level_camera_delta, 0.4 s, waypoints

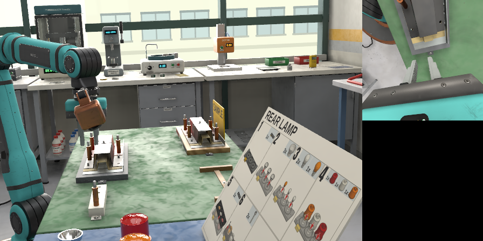R -276 319 1242, -1 100 1, 99 0 12, 28. Camera 442, -1 21 98, 100 4 0

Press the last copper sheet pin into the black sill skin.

R541503330500500500497
